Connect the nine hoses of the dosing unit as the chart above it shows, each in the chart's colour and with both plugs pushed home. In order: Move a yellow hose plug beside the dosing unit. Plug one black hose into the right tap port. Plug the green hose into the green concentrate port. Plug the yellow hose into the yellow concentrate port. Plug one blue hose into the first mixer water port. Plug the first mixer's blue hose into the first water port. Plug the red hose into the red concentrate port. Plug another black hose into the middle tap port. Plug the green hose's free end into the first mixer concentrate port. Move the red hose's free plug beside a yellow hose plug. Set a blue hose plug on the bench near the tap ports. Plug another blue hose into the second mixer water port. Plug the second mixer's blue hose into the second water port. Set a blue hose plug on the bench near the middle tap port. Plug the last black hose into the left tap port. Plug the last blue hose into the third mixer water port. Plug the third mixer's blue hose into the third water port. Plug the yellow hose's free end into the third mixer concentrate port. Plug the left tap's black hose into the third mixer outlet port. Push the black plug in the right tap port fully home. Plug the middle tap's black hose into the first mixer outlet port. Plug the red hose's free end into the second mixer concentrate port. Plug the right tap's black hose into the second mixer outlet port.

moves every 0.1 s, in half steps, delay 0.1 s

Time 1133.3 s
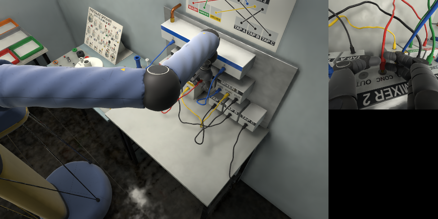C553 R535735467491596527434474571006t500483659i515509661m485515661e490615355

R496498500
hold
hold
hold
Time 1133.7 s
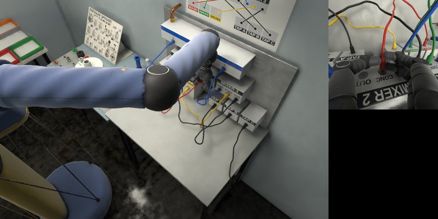C553 R536735467491596527434474571006t500483659i515509661m485515660e490615355

hold
hold
R498496500
hold
R500494500
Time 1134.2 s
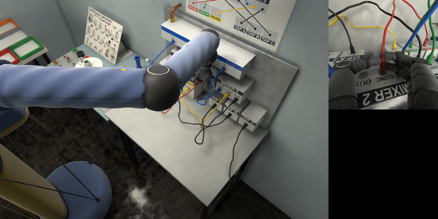C553 R536735467491596527434474571006t500483659i515509661m485515660e490615355

hold
R498494502
R498492502i500496498m500495498
hold
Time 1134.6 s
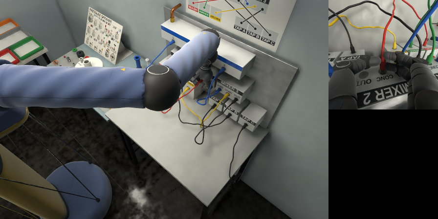C553 R536735467491596527434474571006t500483659i515509661m485515661e490615355

Rm500496498
R500494502
hold
R498494502
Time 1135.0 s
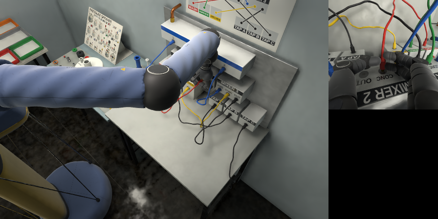C553 R536735467491596527434474571006t500483659i515509661m485515661e490615355

hold
hold
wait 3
R500494502
hold
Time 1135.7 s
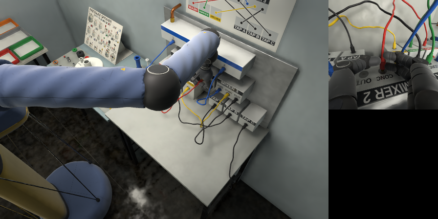C553 R536735467491596527434474571006t500483659i515509661m485515661e490615355

R500494504
hold
hold
hold
hold
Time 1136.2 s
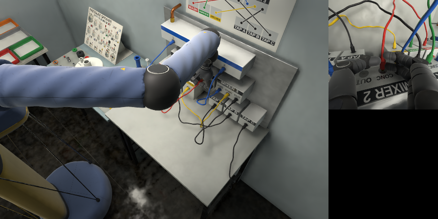C553 R536735467491596527434474571006t500483659i515509661m485515661e490615356

hold
R500496504
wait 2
R498494502
hold
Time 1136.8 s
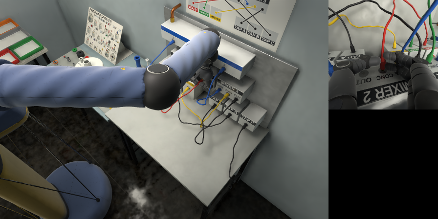C553 R536735467491596527434474571006t500483659i515509661m485514661e490615356

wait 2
R496496500
Rt500503498i500498498m500497498
R498496502t500500499i500504499m500501499
Rt500497500i500509500m500504500
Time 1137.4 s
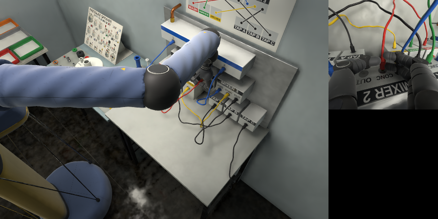C553 R536735468491596527434474571007t500483659i515509661m485515660e490615356

Rt500496500i500510500m500505500
Ri500508500m500504500
hold
hold
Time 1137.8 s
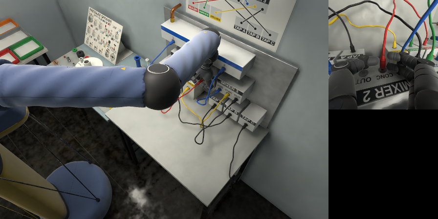C553 R536735468491596527434474571017t500479659i515519660m485519660e490615356

hold
hold
R496494500
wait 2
R496498500500502500500
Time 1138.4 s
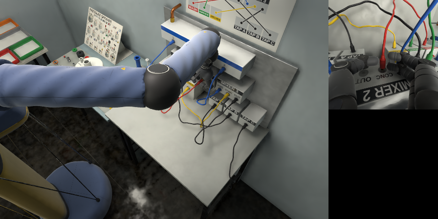C553 R536734468491596527434474571019t500479659i515520660m485520660e490615356

R496500500502502502500
R494500498504502502500
R494500498504504500500
R492500498504504500500
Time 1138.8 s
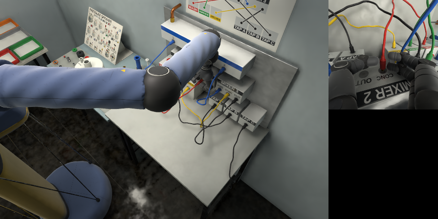C553 R536735467490595529436472571019t500479659i515520660m485520660e490616355

R492498500504502500500
R494498500
hold
hold
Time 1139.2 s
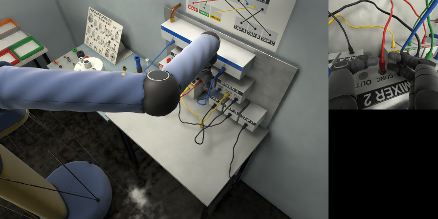C553 R535735468491595531437471572019t500479659i515520660m485520660e490617352

hold
R496502500
R498504500
R498502500
hold
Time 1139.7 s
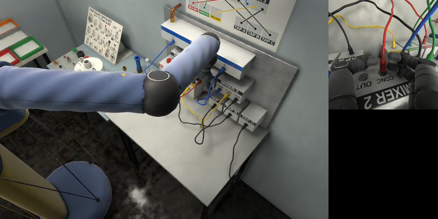C553 R535736468491595531437470572019t500479659i515520660m485520660e490617352

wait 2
Rt500506500i500495500m500495500
hold
Rt500506500i500495500m500495500
Rt500499500i500495500m500500499
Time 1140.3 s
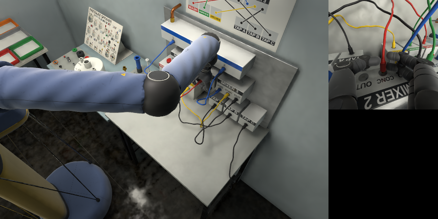C553 R535736468491595531437471572011t500483659i515516660m485517661e490617352

R496498502i500495500m500500499
Ri500495500
Ri500495500
Ri500495500
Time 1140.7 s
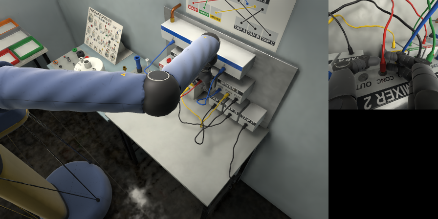C553 R535736468491595531437471572011t500481659i515511660m485518660e490617352

Ri500495500
Ri500494500
Ri500494499
Rt500504498i500497498m500498499
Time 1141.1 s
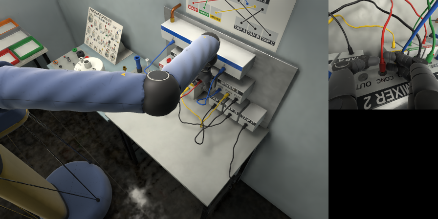C553 R535736468491595531437471572010t500480659i515508661m485518660e490617352

Rt500509496i500494496m500494498
Rt500513493i500491494m500491496
Rt500513493i500490494m500491496
Ri500490494m500491496
hold
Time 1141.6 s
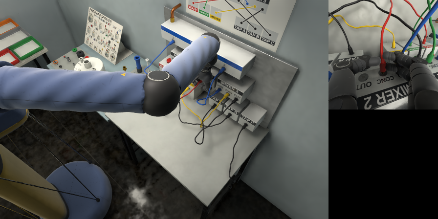C553 R535736468491595531437471572006t500483658i515507660m485516659e490617352

R496496500500500500500t500512494
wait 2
R498496502
R500494504
R502494506500498500500
hold
R502492506500496500500
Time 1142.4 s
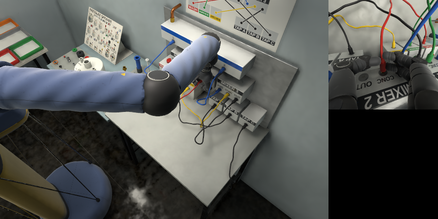C553 R536736468490595531437470572005t500483658i515507660m485516659e490617353

hold
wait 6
R500494508
hold
hold
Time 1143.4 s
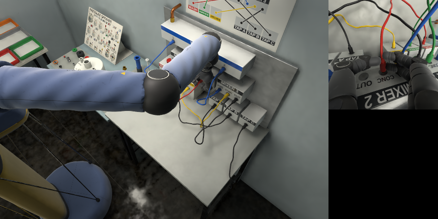C553 R536736468490595531436470571005t500483658i515507660m485516660e490617354

hold
R502492508
R502492510
R504494512
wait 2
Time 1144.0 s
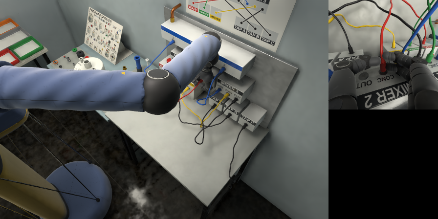C553 R536736468490595530436470571005t500483658i515507660m485516660e490617354

R504494512
hold
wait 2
R504492512
hold
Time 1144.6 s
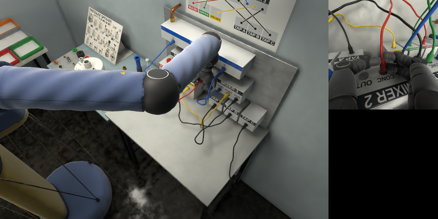C553 R536736468490595531436470571005t500483658i515507660m485516660e490617354

hold
R504494512
hold
hold
hold
R504494512
hold
hold
hold
hold
hold
R504494512
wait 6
R504494512
hold
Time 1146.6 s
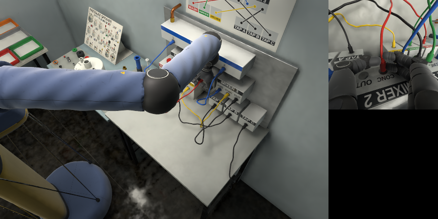C553 R536736468490595531436470571005t500483658i515507660m485516660e490617355

hold
hold
hold
R502492510500500500500
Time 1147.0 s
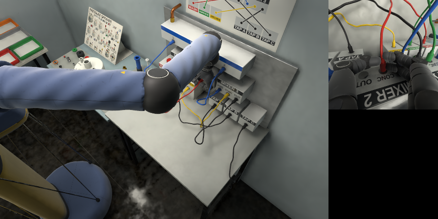C553 R537736468490595531436470571005t500483658i515507660m485516660e490617355

R502492510500502500500
R500494508500502500500
R500492508500502500500
hold
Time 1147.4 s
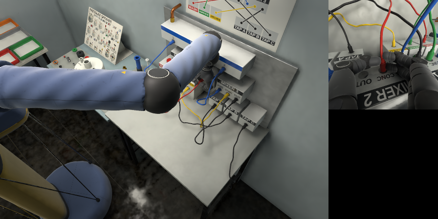C553 R537736469490595531437470572005t500483658i515507660m485516660e490617355

R500492508500502500500
hold
R502492508
R502492510
hold
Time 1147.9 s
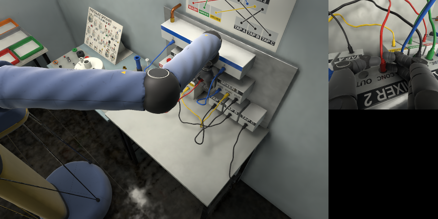C553 R537736469490595530439470573005t500483658i515507660m485516660e490618355

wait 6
R504492510
hold
hold
R504492512
hold
hold
hold
hold
R506492512
hold
hold
R500494504
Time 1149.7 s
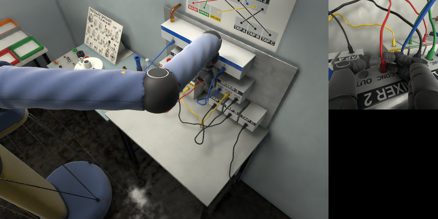C553 R537736469490595530438470573005t500483658i515507660m485516660e490618356

R500494508
R500492508
R498492506
R496492504
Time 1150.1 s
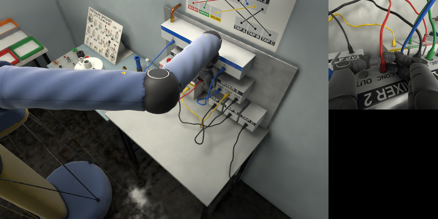C553 R537736469490595531439470573005t500483658i515507659m485516660e490618355

R494492502
R492492500
hold
R492492500
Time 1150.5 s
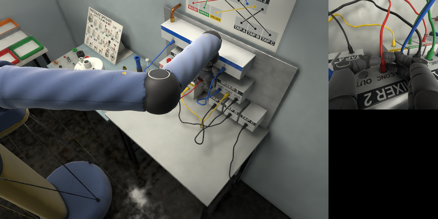C553 R537736469490595531439470573005t500483658i515507660m485516660e490618354

Rt500512493i500490495m500490495
R492494500
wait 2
R496496500t500513493
Ri500490495
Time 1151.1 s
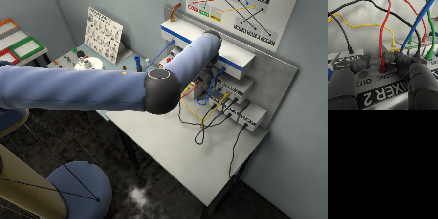C553 R536735469490595531439470573004t500483658i515506660m485515660e490617354

hold
hold
R496496500
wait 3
R496496500
hold
hold
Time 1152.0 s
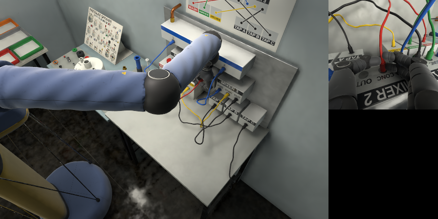C553 R537735469490595531439470573004t500484659i515506660m485515660e490617354

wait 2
Rt500509495i500495496m500493497
Rt500502498i500505499m500499499
Rt500496500i500510499m500504500
Rt500495500i500513500m500504500
Ri500511500m500504500
Ri500506501m500502500
